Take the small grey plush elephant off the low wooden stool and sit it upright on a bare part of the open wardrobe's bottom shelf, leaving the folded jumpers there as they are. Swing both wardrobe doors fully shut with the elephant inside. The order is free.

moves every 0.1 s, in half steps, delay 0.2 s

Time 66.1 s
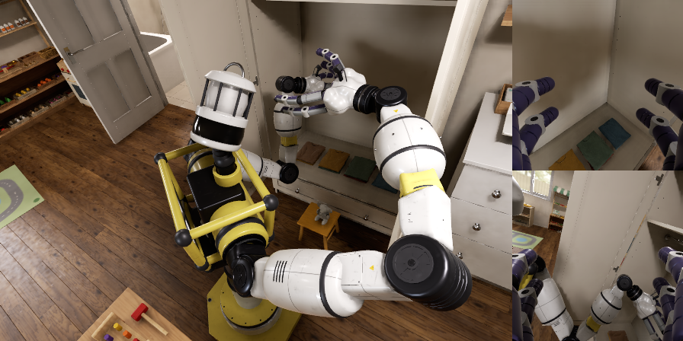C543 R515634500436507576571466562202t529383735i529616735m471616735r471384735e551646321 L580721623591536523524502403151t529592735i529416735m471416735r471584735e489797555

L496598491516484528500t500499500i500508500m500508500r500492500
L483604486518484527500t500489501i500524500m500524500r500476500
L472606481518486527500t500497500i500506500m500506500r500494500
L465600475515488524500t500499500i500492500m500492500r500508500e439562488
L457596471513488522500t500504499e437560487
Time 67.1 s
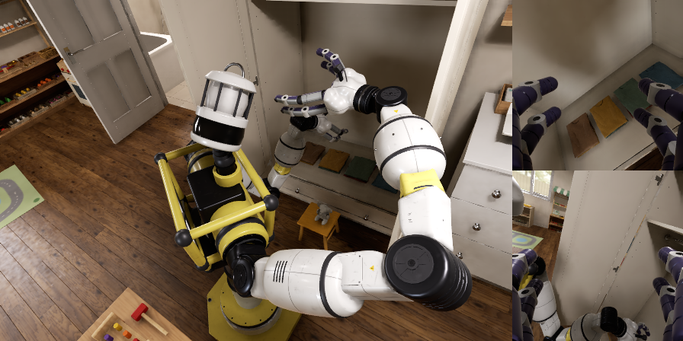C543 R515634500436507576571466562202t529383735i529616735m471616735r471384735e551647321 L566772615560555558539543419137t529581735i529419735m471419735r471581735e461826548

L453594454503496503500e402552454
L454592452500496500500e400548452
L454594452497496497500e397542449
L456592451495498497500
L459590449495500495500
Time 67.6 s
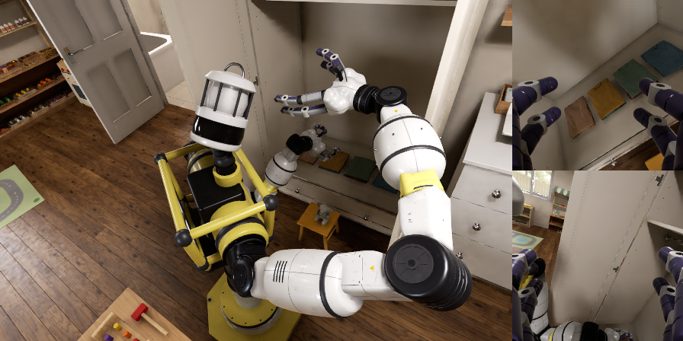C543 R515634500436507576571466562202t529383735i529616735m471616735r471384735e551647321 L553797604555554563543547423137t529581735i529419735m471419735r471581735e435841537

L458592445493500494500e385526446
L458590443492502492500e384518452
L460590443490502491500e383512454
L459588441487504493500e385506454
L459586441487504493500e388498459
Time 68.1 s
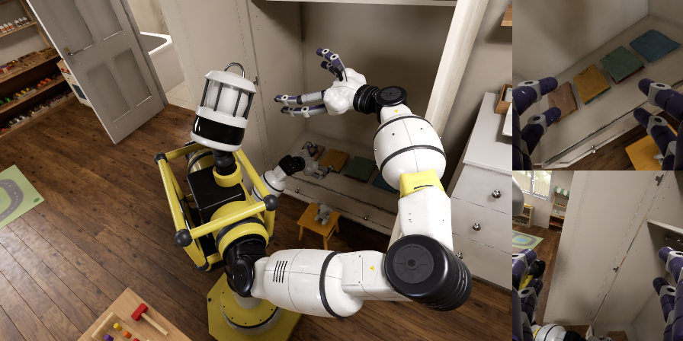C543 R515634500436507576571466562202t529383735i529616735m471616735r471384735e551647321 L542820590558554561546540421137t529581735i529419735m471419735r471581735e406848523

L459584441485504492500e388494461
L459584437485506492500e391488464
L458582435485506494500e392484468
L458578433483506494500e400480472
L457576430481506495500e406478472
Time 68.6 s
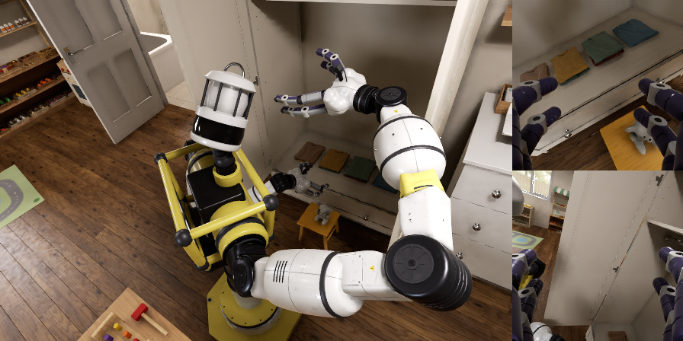C543 R515634500436507576571466562202t529383735i529616735m471616735r471384735e551647321 L532842574564556553546527415137t529581735i529419735m471419735r471581735e377847511

L459572431480506497500e418478474
L463566432480506499500e432478476
L472560438479502501500e454482477
L478556444479500503500
L488544456483500504500
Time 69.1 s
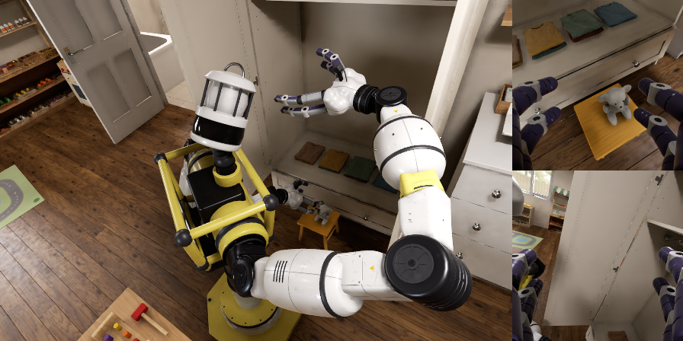C543 R515634500436507576571466562202t529383735i529616735m471616735r471384735e551647321 L522861555567562540544510411137t529581735i529419735m471419735r471581735e354842502

L494538466485498505500
L497526477489498504500
hold
hold
hold
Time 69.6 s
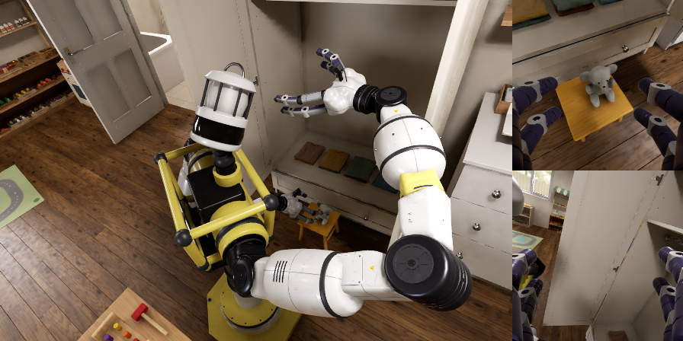C543 R515634500436507576571466562202t529383735i529616735m471616735r471384735e551647321 L519871545565568534546500411137t529581735i529419735m471419735r471581735e351839495

L503504503
L520520509
L539538517e538518521
L556554526e553522529
L563562529e556522532
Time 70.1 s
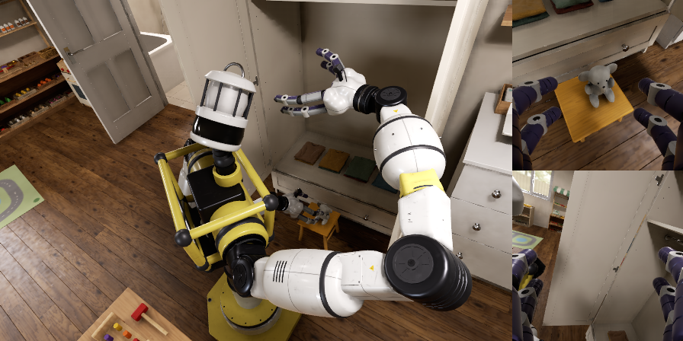C543 R515634500436507576571466562202t529383735i529616735m471616735r471384735e551647321 L522874546565568533546500411137t529581735i529419735m471419735r471581735e352839496

L565562530500500500500e557520530
L555556527e551516528
L548548524
L539542519
L531534516
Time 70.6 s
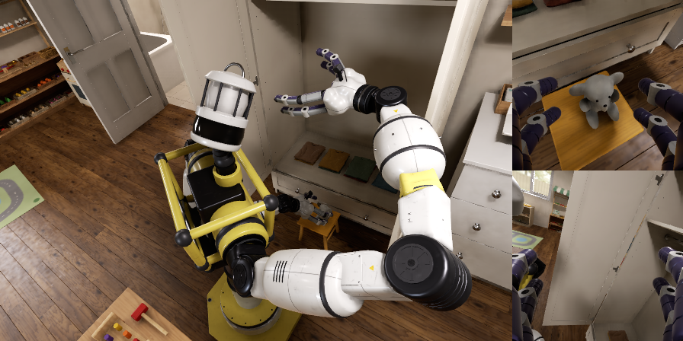C543 R515634500436507576571466562202t529383735i529616735m471616735r471384735e551647321 L536888553565569534546500411137t529581735i529419735m471419735r471581735e366845503

L524524512
L513512505
L506504501
hold
hold
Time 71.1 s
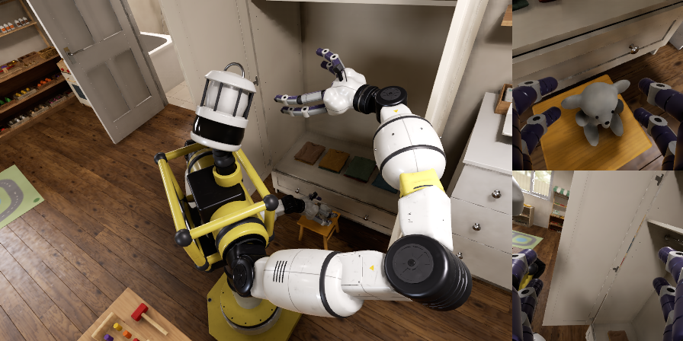C543 R515634500436507576571466562202t529383735i529616735m471616735r471384735e551647321 L544896557565568533546500411137t529581735i529419735m471419735r471581735e374846506

Lt500490500i500505500m500505500r500495500
Lt500484500i500511500m500511500r500489500
Lt500487500i500511500m500511500r500489500
Lt500495500i500511500m500511500r500489500
Li500512500m500512500r500488500
Lt500490500i500512500m500512500r500488500
Lt500489500i500512500m500512500r500488500
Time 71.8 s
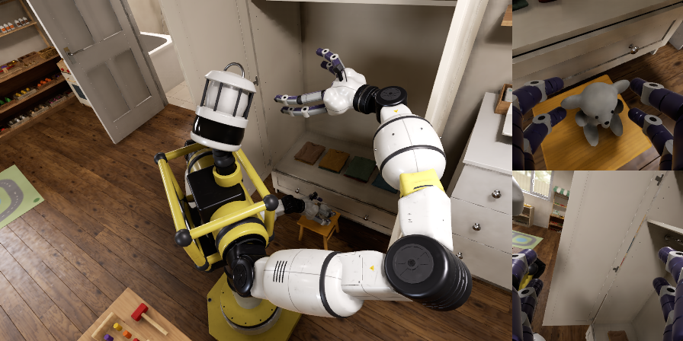C543 R515634500436507576571466562202t529383735i529616735m471616735r471384735e551647321 L544896557565568533546500411110t529566735i529431735m471431735r471569735e373846506

Lt500488500i500512500m500512500r500488500
Lt500488500i500512500m500512500r500488500
Lt500488500i500512500m500513500r500487500
Lt500488500i500513500m500513500r500487500
Lt500487500i500513500m500513500r500500499
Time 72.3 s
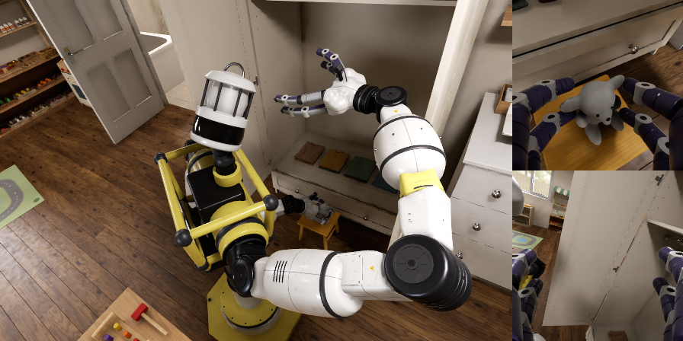C543 R515634500436507576571466562202t529383735i529616735m471616735r471384735e551647321 L544896557565568533546500411080t529554735i529448735m471448735r471552735e373846506

Lt500487500i500513500m500500499r500502499
Lt500501499i500513499
Lt500499499i500502499m500507498r500493499
Lt500496498i500503498m500512498r500490498
Li500503498m500512498r500489498
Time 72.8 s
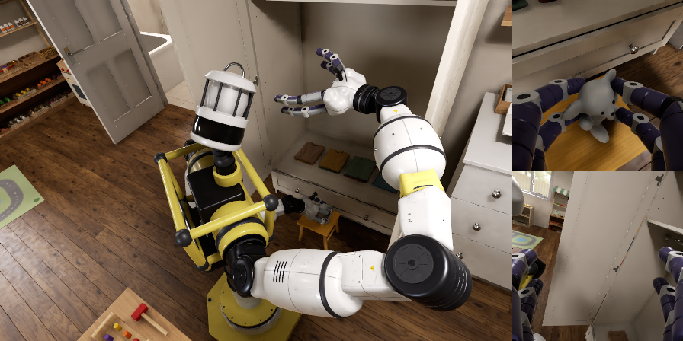C543 R515634500436507576571466562202t529383735i529616735m471616735r471384735e551647321 L544896557565568533546500411040t529534735i529468735m471458735r471546735e373846506

L500500500t500495499m500511498
hold
Li500504499m500511498r500489498
Li500504498m500512497r500489497
Lt500497499i500505498m500513497r500488497
Lt500496499i500506498m500514497r500487497
R500496500 L500496500t500495498i500506498m500514496r500486497
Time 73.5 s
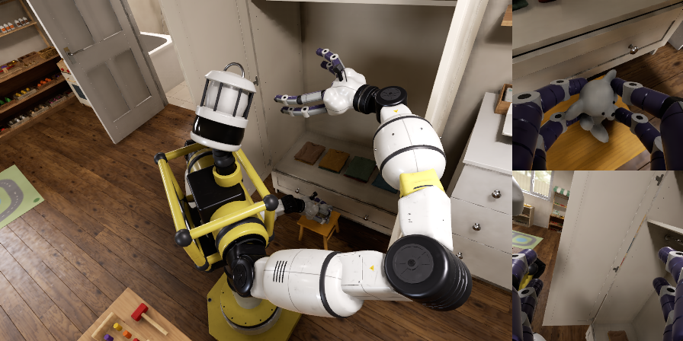C543 R515634500436507576571466562202t529383735i529616735m471616735r471384735e551647321 L544895557565569533546500411035t529532733i529472733m471461734r471544734e373846506

R498484500e498484500 L502486500t500494498i500507498m500515496r500485497e500486500
R498470500e498470500 L502472500t500494498m500515496r500484497e500470500
R498456500e496456499 L504456501t500492498i500508498m500515496r500486497e502458499
R500450500e496452501 L500448500t500492498i500508498m500516496r500486497e500456498
R500448500e496452501 L500446500r500486496e500456498
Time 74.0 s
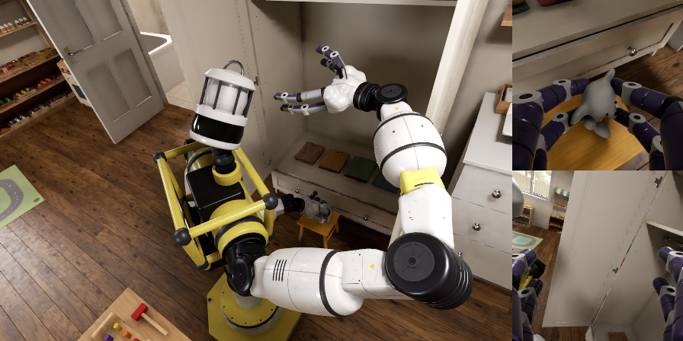C543 R515631500436507576571466562202t529383735i529616735m471616735r471384735e551644321 L544892557565568533546500411029t529530733i529476732m471465733r471539734e374844506

R500450500e496454501 L500450500e500456498
R502452500e496454499 L500452500e500456500
R502456500e498456500 L500456500e500456500
R500458500e500458500 L500458500e498456500
R500456500e500456500 L500458500e498456500
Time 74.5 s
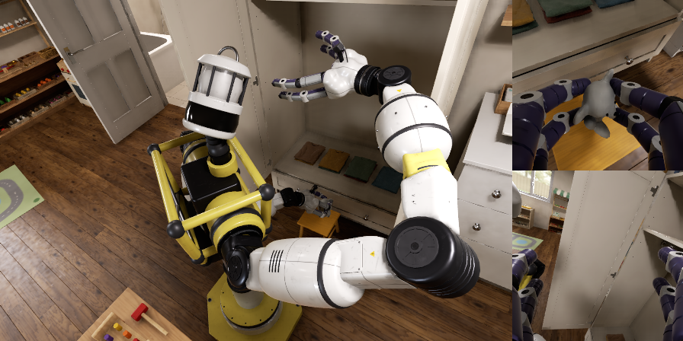C543 R515618500436507576570466562202t529383735i529616735m471616735r471384735e550631321 L544879557565568533546500411026t529528733i529477732m471467733r471537733e374832506

R500458500e498458500 L498460500e498458501
R502458500e500458500 L500458500e498458501
R502458500e500458500 L500458500e500456500
R500460500e500458500 L500458500e500456500
R500460500e500458500 L500458500e498456500
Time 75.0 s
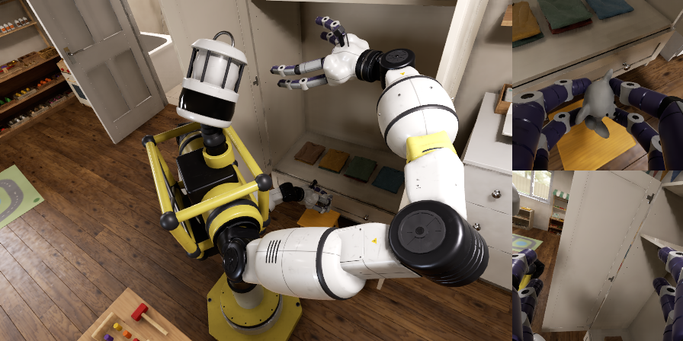C543 R515607500436507576571466562202t529383735i529616735m471616735r471384735e550620321 L544868557565568533546500411024t529527732i529478732m471469733r471536733e374821506

R500464500e500460498 L500464500e498456501
R500474500e502466499 L500476500e498462501
R500488500 L498490500
hold
hold
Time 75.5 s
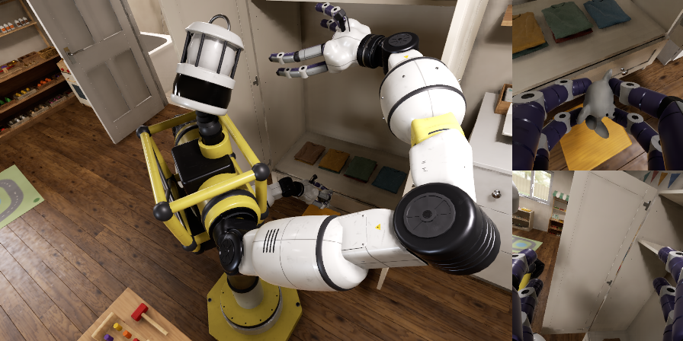C543 R515597500436507576570466562202t529383735i529616735m471616735r471384735e550610321 L544858557565568533546500411023t529527732i529478732m471470733r471535733e374810506

hold
hold
L517498516498500500500r500491498
L535500533
L554500552496500501500e558510549
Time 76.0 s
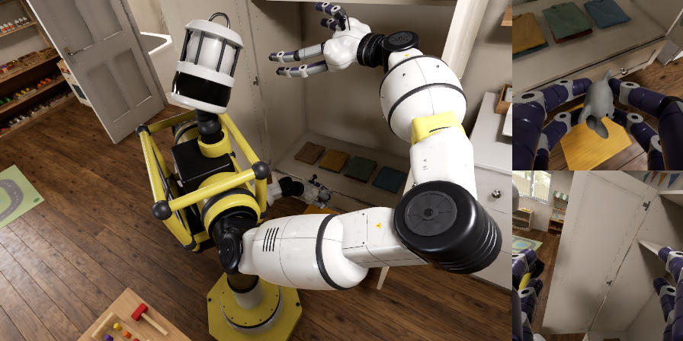C543 R515597500436507576571466562202t529383735i529616735m471616735r471384735e550609321 L544858557565568533546500411022t529526732i529479731m471470733r471534732e373809506

R502500500 L562500558494500501500e568510561
L574496571494500501500e578508570
L575498573494502501500e580504570
L579496576492502500500e584498571
L577498576492500500500e584494569
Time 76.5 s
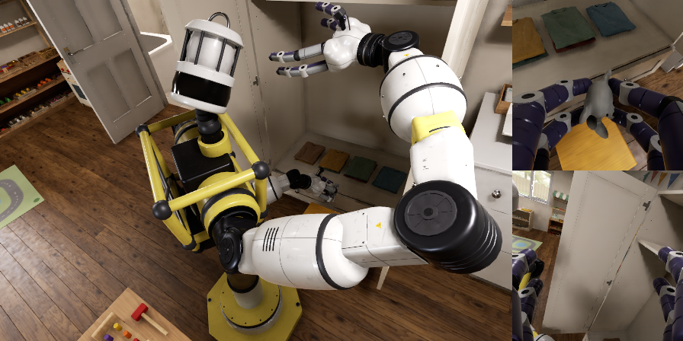C543 R515597500436507576571466562202t529383735i529616735m471616735r471384735e550609321 L557859569565570531546497411021t529526732i529479731m471471733r471534733e388811518

L579498576494500501500e584490569
R500500500 L577500574494500501500e581486564
L572502570e576482559
L567508565496500499500
L560518557496500499500
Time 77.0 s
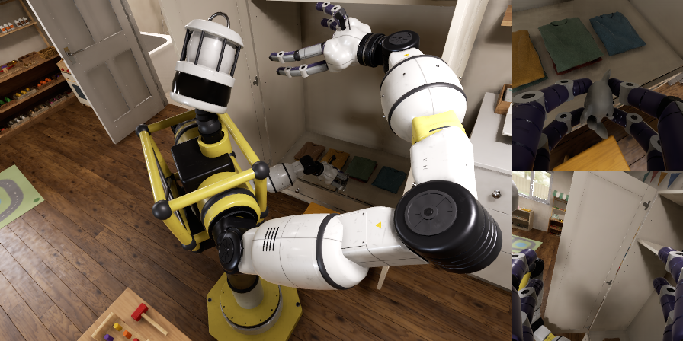C543 R515597500436507577571466562202t529383735i529616735m471616735r471384735e550609321 L576859587564572527546492411021t529526732i529479731m471472733r471533732e411809535

L550526549496500499500
L535536535
L520544521
L508546510
L503540505e502498509
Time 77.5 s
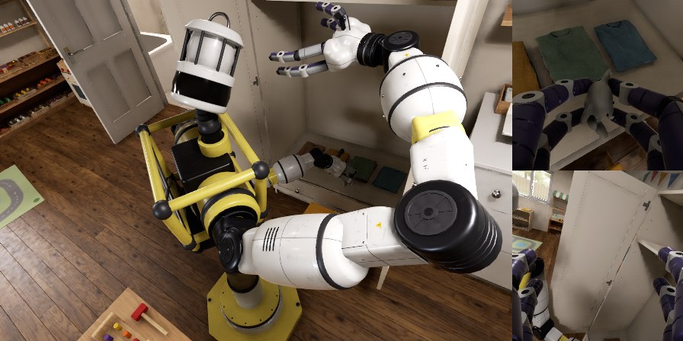C543 R515597500436507577571466562202t529383735i529616735m471616735r471384735e550609321 L593865603564573524546489412020t529525732i529480731m471472733r471533732e427804546

L500530500e498500508
L500522500i500503499e499500504
L499514498
hold
Lm500508497
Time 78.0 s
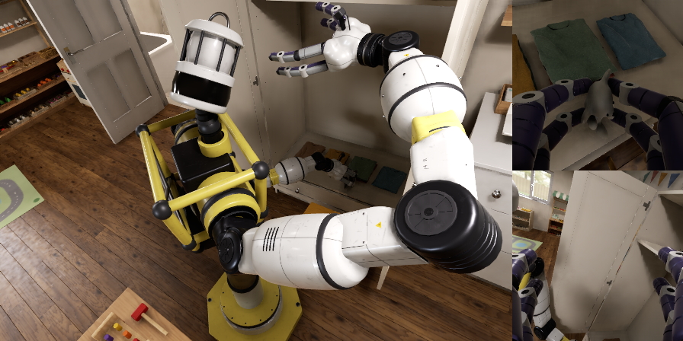C543 R515597500436507576571466562202t529383735i529616735m471616735r471384735e550609321 L594874604564573524546489412020t529525732i529480731m471472732r471533732e428803548

hold
Lt500497499m500506498r500494498
L498502500t500499500i500501500m500502500r500498500
Lt500501500i500499500m500499500r500501500
Lt500503500i500497500m500497500r500503500
Lt500505500i500495500m500495500r500505500
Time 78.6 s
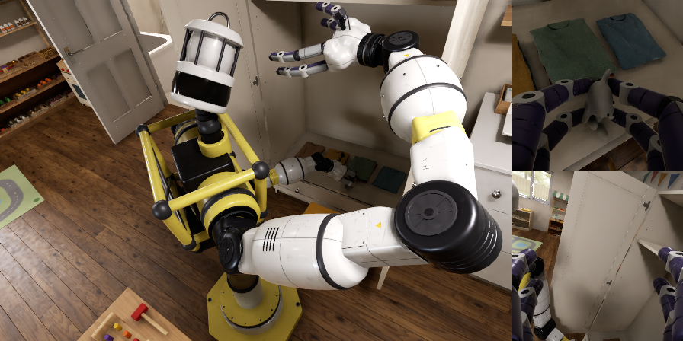C543 R515597500436507576571466562202t529383735i529616735m471616735r471384735e550609321 L594874604564573524546489412020t529526732i529480731m471472732r471533733e428803548

L500500500t500520501i500475502m500480501r500518501
Lt500531502i500464503m500470502r500529502
Lt500536502i500459503m500464502r500535502
Lt500524501i500472501r500523501
Lr500508500
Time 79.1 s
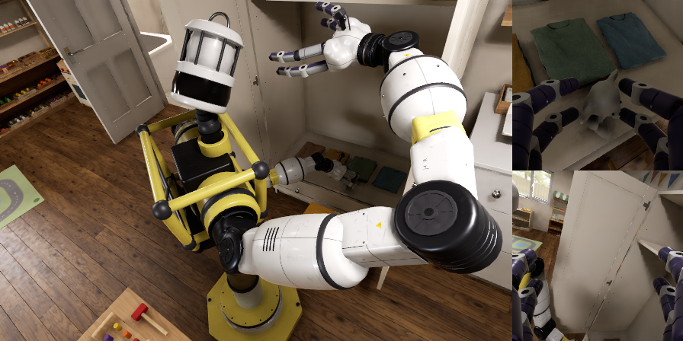C543 R515597500436507576571466562202t529383735i529616735m471616735r471384735e550609321 L594874604564573524546489412079t529554734i529450734m471447734r471557735e428803548

hold
R495508495503500497500t500512500i500488500m500488500r500512500e497500495 L493492496t500501500
R485524486509498490500e493502486 L479476493500498500500
R472544473514494483500t500510499i500489499m500489499r500511499e496512474 L464458487499496498500
R462560462518492476500t500506499i500490499m500490499r500510499e504526466 L451442482499494498500
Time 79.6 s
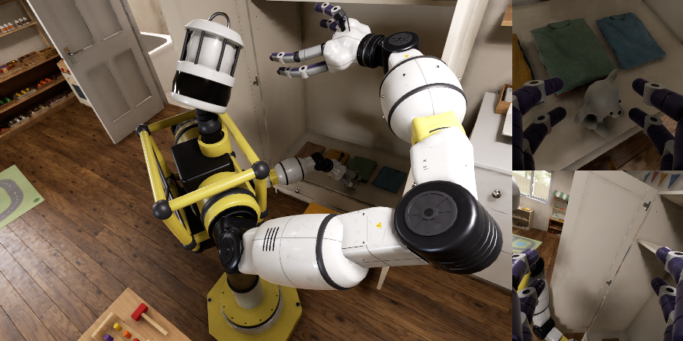C543 R515598500436507576570464562192t529391735i529608735m471608735r471392735e550609320 L593873604564573524546489412117t529571734i529429734m471429735r471572735e427804548

R462570454515492473500t500505500i500489500m500489500r500511500 L442434478
R464576442508490473500t500506500i500488500m500488500r500512500 L434424476500498498500
R467578432502488476500t500507500i500487500m500487500r500512500 L424430472502498499500
R473578430495488476500t500508500i500488500m500488500r500512500 L413448467506498499500e419518462
R482574428491486479500t500508500i500488500m500488500r500512500 L408474462508498500500e408516454
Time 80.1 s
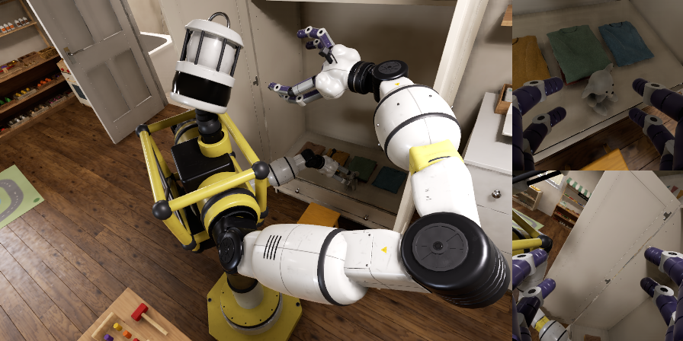C543 R505615488433511574556442559162t529403734i529590734m471590734r471410735e550616310 L578856598565571526548487413117t529571734i529429734m471429735r471572735e414808541

R487574423486484480500t500509500i500488500m500488500r500512500 L399496458510496500500e398512443
R496570421484484482500t500509500i500488500m500488500r500512500 L400518456510494500500e398506435
R504570421483486484500t500510500i500488500m500488500r500512500 L403532457512494501500e399500433
R509570418481484485500t500510500i500488500m500488500r500512500 L403544457510496500500
R515568417481484485500t500510500i500488500m500488500r500512500 L405548459508496500500
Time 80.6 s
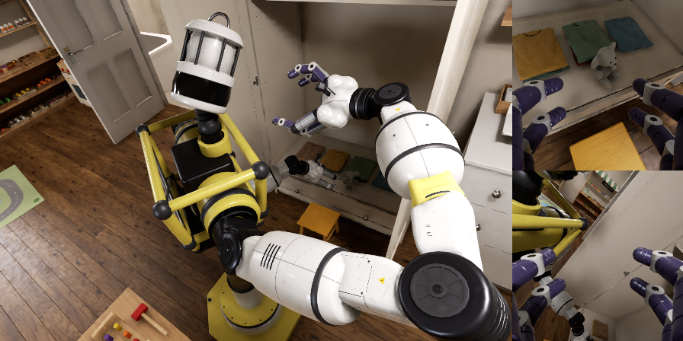C543 R502635467429526566540438567128t529418734i529571734m471571734r471429734e545622297 L553853588565569533551493414117t529571734i529429734m471429735r471572735e390812529

R525570420480484487500t500510500i500488500m500488500r500512500e487506478 L405556459508496500500e402484436
R527568420480484489500t500511500i500488500m500488500r500512500 L406558461508498500500
R533566421480484491500t500512500i500488500m500488500r500512500 L408560462506498499500
R539564423478484491500t500512500i500490500m500490500r500510500 L410562462
R543562424477484493500t500512500i500495500m500495500r500505500 L412562465504500501500e422470455
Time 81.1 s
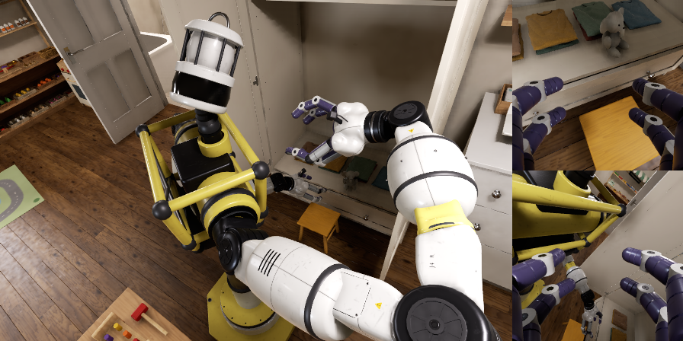C543 R506654446426540554527444578092t529435734i529552734m471552734r471447734e541628287 L529865578564566539553499415117t529571734i529429734m471429735r471572735e364809513

R546564429477486493500t500512500i500497500m500497500r500503500 L411564469e425470462
R552564430477488494500t500506500i500499500m500499500r500501500 L411564469502502500500e428468464
R558564429475488494500t500506499i500488498m500488498r500513498e514510510 L409564466e431466463
R561562434474488496500t500504500i500499500m500499500r500501500e515506514 L411562469502502500500e436466468
R562562439472490495500t500508499i500490498m500490498r500510498 L413564469500502500500e443466472
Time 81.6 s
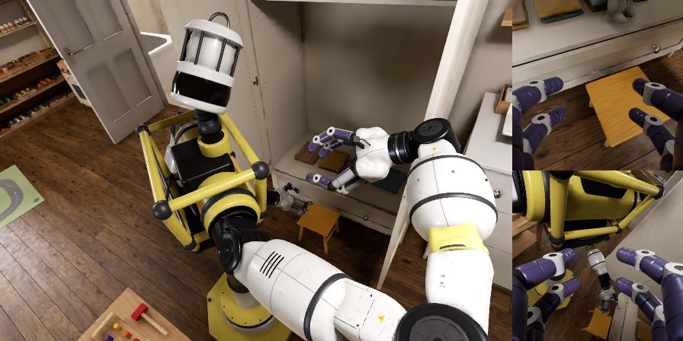C543 R518671425423549540517456588067t529452734i529544734m471544734r471455734e541635282 L506881569565565540552501415117t529571734i529429734m471429735r471572735e344801501

R566564438472494495500t500502501i500505501m500505501r500495501 L408566470500504500500e444466474
R568564438475496494500r500495501 L410562471498504500500e447466479
R572564441475498494500 L408564474498504500500e451468482
R573562445476500496500t500499500 L409562474498504500500e456470485
R576564450476502496500 L407562476498504501500
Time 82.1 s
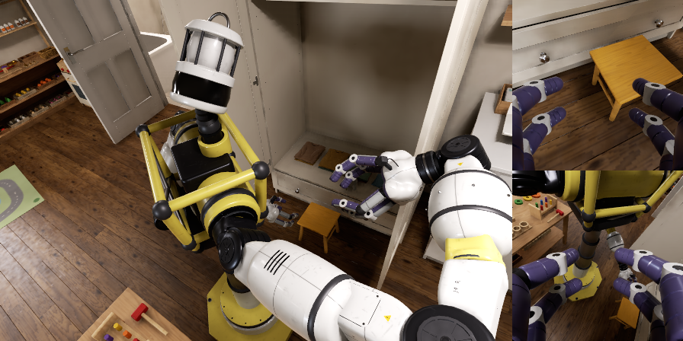C543 R534687408422556526513473595060t529457735i529542734m471542734r471458734e543639283 L483898561566564538550501413117t529571734i529429734m471429735r471572735e328792494

R579566451479506495500 L407560476498504501500
R580564457481508495500 L407558476496504501500
R581564460483510494500 L406558480496502499500
R585566469485512494500 L404558481496502499500
R586566475489512495500 L403554483
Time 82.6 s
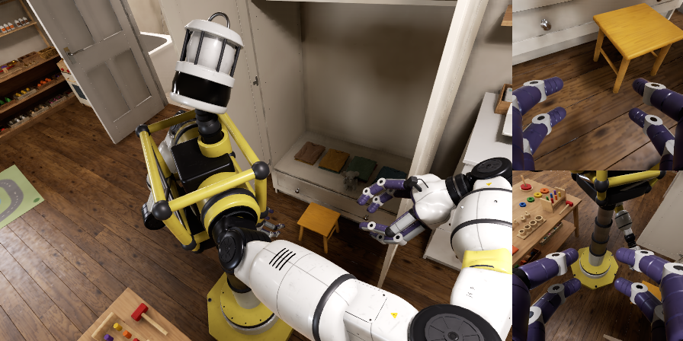C543 R554704395423560522518488598062t529456735i529543734m471543734r471456735e546643284 L458913555568565534546498411117t529571734i529429734m471429735r471572735e318785490

R589570480491514496500e522508522 L398554486498502501500
R590572486493516496500e522510522 L400550489496500501500
R588570494495520495500e524514522 L397546494e484484496
R586572502497520495500e524518522 L395542500498498500500e488488491
R586572508499522496500e525520524 L396534506500498500500e487488495
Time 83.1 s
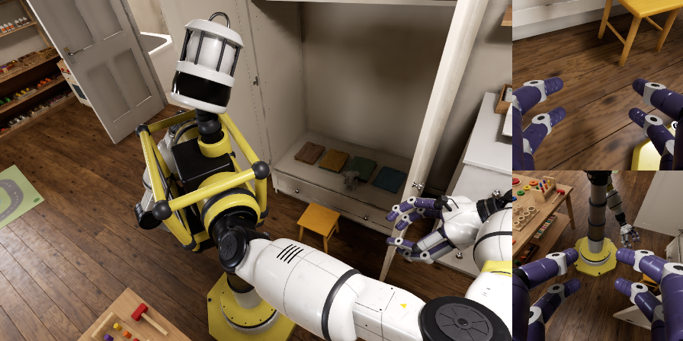C543 R576722390426562527531494595062t529456735i529543734m471543734r471456735e552647288 L433927551569565532545495411117t529571734i529429734m471429735r471572735e313779488

R585576514499524496500 L389530517502496500500e484488496
R582576519501526496500 L395516528502494500500e484486500
R579580523501528496500 L396510539504494501500e483486504
R576580526500530498500 L401502553503494503500e481486510
R572582527499530498500 L407496562503494503500e480488516
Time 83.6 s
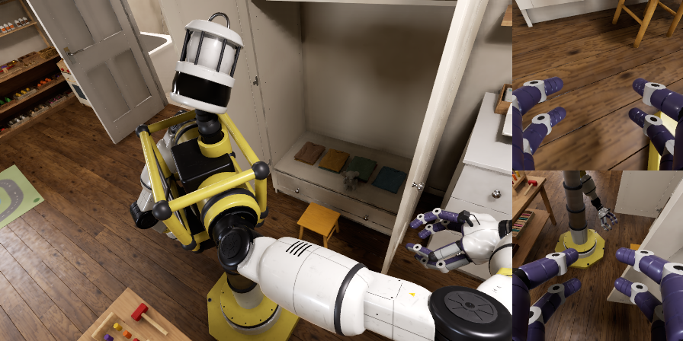C543 R597741394433561541548494588062t529456735i529543734m471543734r471456735e560654296 L405934555569563534548495412117t529571734i529429734m471429735r471572735e309776487

R564584532499532498500e513548505 L418488569506492501500e477488519
R564586534499534498500e506568491 L424482577506492501500e478490522
R562590533499536498500e503566488 L430474586506492499500
R558588532499538498500e502546492 L440470587506492499500
R553588535500538498500 L448468588508492500500
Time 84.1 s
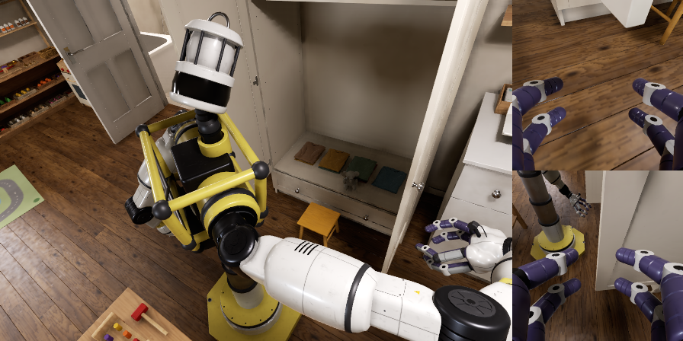C543 R615763403444560556568495573062t529456735i529543734m471543734r471456735e566667302 L383931573567562541552499415117t529571734i529429734m471429735r471572735e303773492

R551590535501540496500 L458458591509492498500
R548594538501540496500 L470448594509490496500
R543592543500540498500 L482442594512490495500
R538590548501542496500 L496438585512490493500
R531594551501542496500 L509430582512488491500e504500482
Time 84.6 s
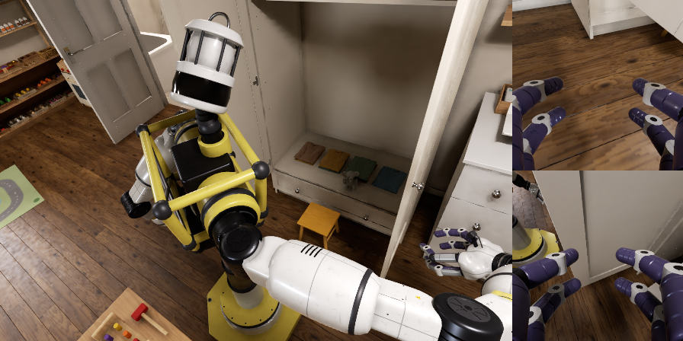C543 R628786413462560571587496550062t529456735i529544734m471544734r471456735e568680304 L371920597566558549558502419117t529571734i529429734m471429735r471572735e297769500

R520588554503540495500 L523426569512488491500e511502472
R513580559503538495500 L536424556512490491500e515504464
R500572560503536495500 L544424541512490491500e517504461
R491558557503530497500e492526490 L548434522510492492500e518504459
R484544552503524497500e495516495 L547444511510494492500
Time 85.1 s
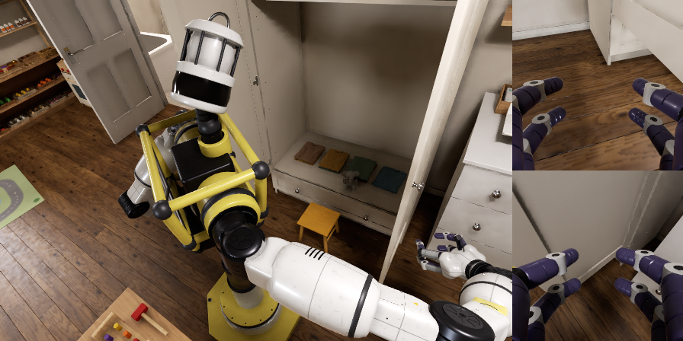C543 R635809428486559580598495521062t529456735i529544734m471544735r471456735e568691304 L376901616565549559565505424117t529571734i529429734m471429735r471572735e296768498

R481536545503520497500e495516495 L542456506508496492500
R484524531502514499500 L529470501
L515486499
hold
hold
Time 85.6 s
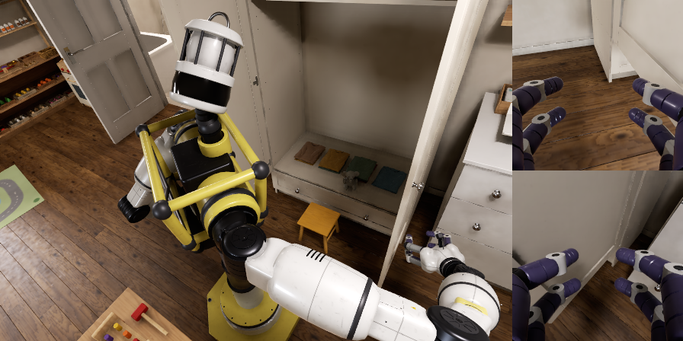C543 R631819439500557582600493504062t529456735i529544734m471544734r471456735e567697303 L386888619564543563568506427117t529571734i529429734m471429735r471572735e298767491

L500500500502500499500
hold
hold
R490508516500504500500t500505500i500495500m500495500r500505500 L513488497t500495500i500505500m500505500r500495500
R480516530500508500500 L529476492502498499500
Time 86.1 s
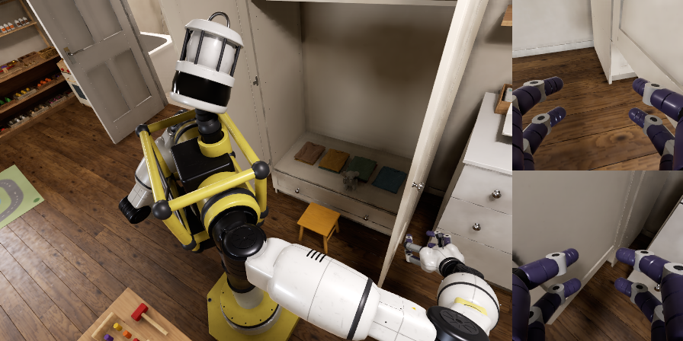C543 R632818439500557582600493504062t529456735i529544734m471544734r471456735e567697303 L386888619565542564568506427117t529571734i529429734m471429735r471572735e299768490

R473520537500508500500t500505500i500495500m500495500r500505500 L537470490503498497500t500495500i500505500m500505500r500495500
R474516533502508499500t500505500i500495500m500495500r500505500 L538472488503498497500t500495500i500505500m500505500r500495500
R470512532502508499500t500505500i500495500m500495500r500505500 L538474486t500495500i500505500m500505500r500495500
R466510529502506500500t500505500i500495500m500495500r500505500 L537480482500500498500t500495500i500505500m500505500r500495500
R459506535500506500500t500505500i500495500m500495500r500505500 L543484475t500495500i500505500m500505500r500495500
